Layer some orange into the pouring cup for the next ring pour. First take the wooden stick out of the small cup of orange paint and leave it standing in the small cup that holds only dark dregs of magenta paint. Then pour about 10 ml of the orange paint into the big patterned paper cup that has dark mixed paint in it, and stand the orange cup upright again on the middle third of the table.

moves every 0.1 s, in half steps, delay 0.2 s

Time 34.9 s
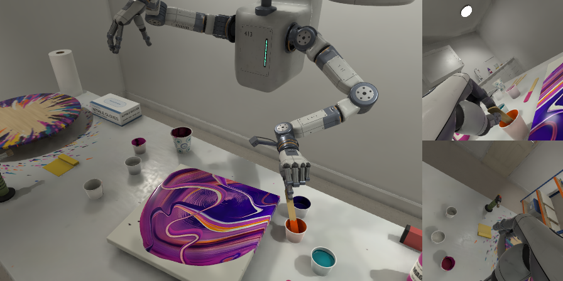C534 R432571495501600501419501441096t515488623i521606624m504606625r487607622l472604602e442556569 L551644400495572430497569572000t515458624i516446625m506456566r490460558l479461553e614603466

Lm500499498r499499499l500499499
hold
L500496502
L498480506r500499499l500499499
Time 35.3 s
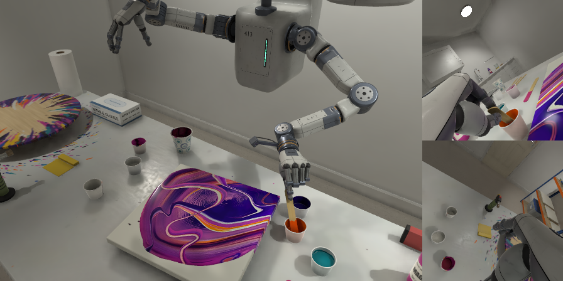C534 R432571495501600501419501441096t515488623i521606624m504606625r487607622l472604602e442556569 L551645400495572430497569572000t515458624i516446625m506455564r490459557l479459552e614604466

L496460508
L493446512
L493442514
L493450512500502500500
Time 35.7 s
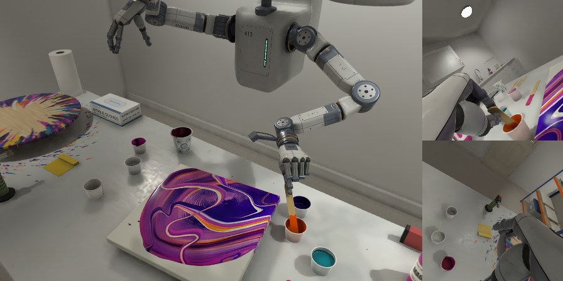C534 R432571495501600501419501441096t515488623i521606624m504606625r487607622l472604602e442556569 L551639401495572431497569572000t515458624i516446625m506455563r490458556l478458551e615602466

L495460510
L498480506
hold
hold
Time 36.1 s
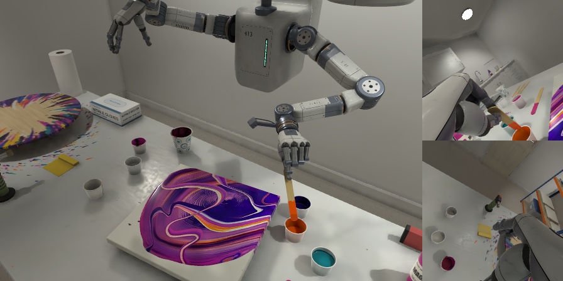C534 R432571495501600501419501441096t515488623i521606624m504606625r487607622l472604602e442556569 L549629404494572431498569572000t515458624i516446625m506455563r490458556l478458551e617598465

hold
hold
L500500500
hold
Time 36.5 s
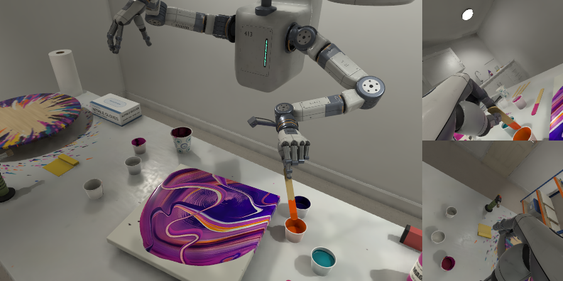C534 R432571495501600501419501441096t515488623i521606624m504606625r487607622l472604602e442556569 L550629403494572431497569572000t515458624i516446625m506455563r490458556l478458551e617598465

L500498500
L487488511500502500500
L470474528500508502500e490496491
L446466543502514502500
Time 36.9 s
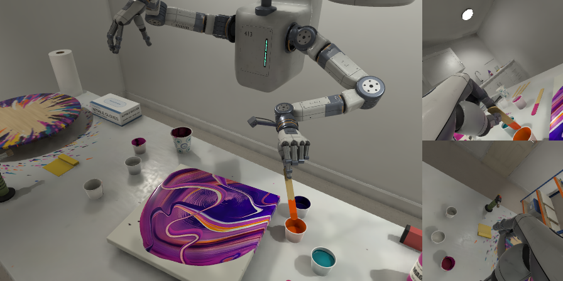C534 R432571495501600501419501441096t515488623i521606624m504606625r487607622l472604602e442556569 L549629404494572431498569572000t515458624i516446625m506455563r490458556l478458551e617598465

L429464552504518502500
L429472548504520504500
L442486537502518504500
L450496531502516502500
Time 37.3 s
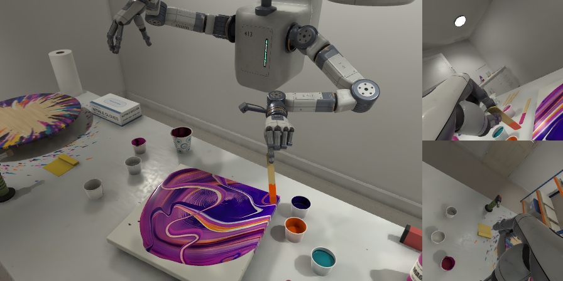C534 R432571495501600501419501441096t515488623i521606624m504606625r487607622l472604602e442556569 L536622413485573433504568573000t515458624i516446625m506455563r490458556l478458551e613600463

L452498529502514502500
L454498532502514504500
L454500532502514504500
L456500532500514502500e474512497
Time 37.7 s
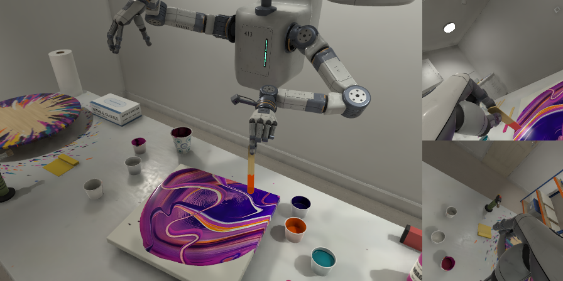C534 R432571495501600501419501441096t515488623i521606624m504606625r487607622l472604602e442556569 L524620420476573436511567573000t515458624i516446625m506455563r490458556l478458551e607604463

L456500534500516502500e472510496
L456500536502516502500e474512499
L456500536502514504500e472514500
L458500536502514504500
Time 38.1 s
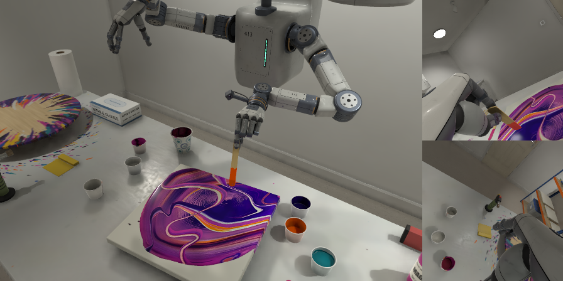C534 R432571495501600501419501442096t515488623i521606624m504606625r487607622l472604602e442556569 L514621427468573440518567572000t515458624i516446625m506455563r490458556l478458551e601608462

L458500538502516502500
L451500551504520502500
L436498569504524504500
L430498576504528504500e450520507
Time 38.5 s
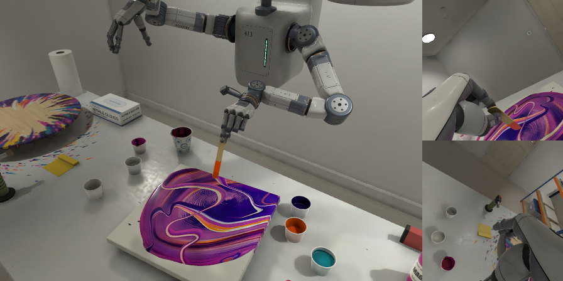C534 R432571495501600501419501441096t515488623i521606624m504606625r487607622l472604602e442556569 L504620436460573445525567570000t515458624i516446625m506455563r490458556l478458551e595611462

L428500576504528506500e450516507
L426500574504528506500e447516511
L420502574504530504500e441514513
L418502574504530504500e439510513
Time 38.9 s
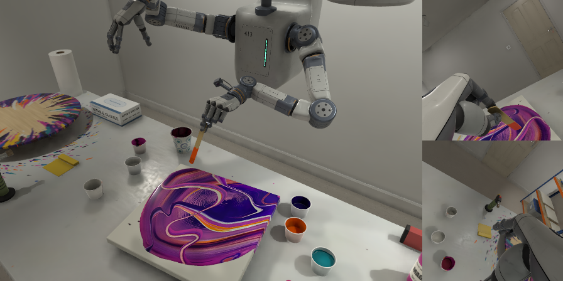C534 R432570495501600501419501441096t515488623i521606624m504606625r487607622l472604602e442556569 L487620453447573456536566566000t515458624i516446625m506455563r490458556l478458551e584615464

L420502572504528506500e443508515
L420502572504530506500e443506517
L418504570504530506500t503492498r500499499e445502517
L418508566504528504500e443500519
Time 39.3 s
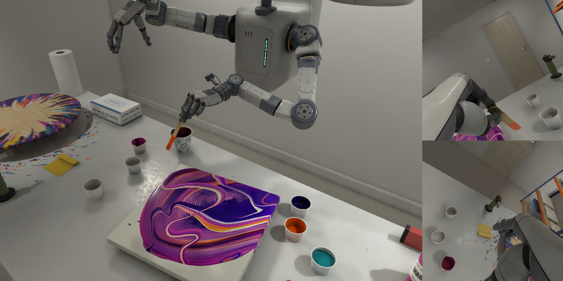C534 R432570495501600501419501442096t515488623i521606624m504606625r487607622l472604602e442556569 L468621470437572470547566559000t515458624i516446625m506455563r490458556l478458551e572618467

L416510568504528504500e441498523
L422520564504524504500e446500527
L431532556502520504500e454502532
L445534545502516504500e464504530
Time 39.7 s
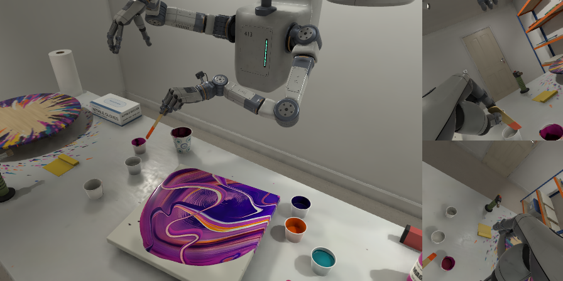C534 R432571495501600501419501442096t515488623i521606624m504606625r487607622l472604602e442556569 L449623485430570486556566549000t515458624i516446625m506455563r490457556l478458551e559618472

L460530534502512502500e475506525
L477518519502506502500e485504515
L492508508
hold
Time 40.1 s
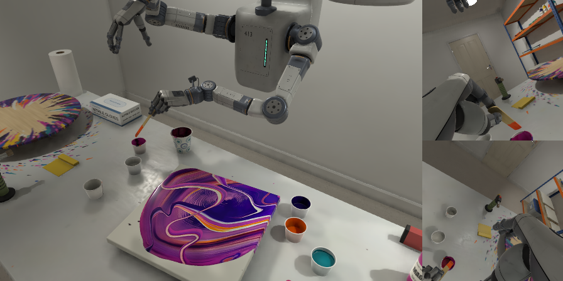C534 R432571495501600501419501442096t515488623i521606624m504606625r487607622l472604602e442556569 L438629495428569494560567544000t516458624i516446625m506455563r490457556l478458551e550619478

hold
hold
hold
hold
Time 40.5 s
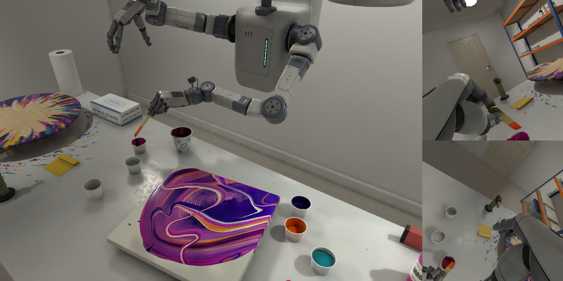C534 R432571495501600501419501441096t515488623i521606624m504606625r487607622l472604602e442556569 L437629496427568495560567544000t516458624i516446625m506455563r490457556l478458551e550619479

L502500498
hold
L500500498
hold
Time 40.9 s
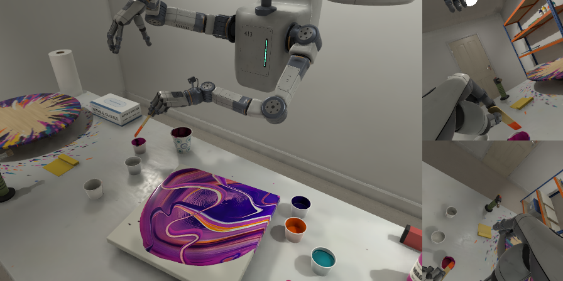C534 R432571495501600501419501441096t515488623i521606624m504606625r487607622l472604602e442556569 L438629495427569494560567544000t516458624i516446625m506455563r490457556l478458551e550619479

hold
L502520498500492500500
L506542496498486500500
L504548496498488502500
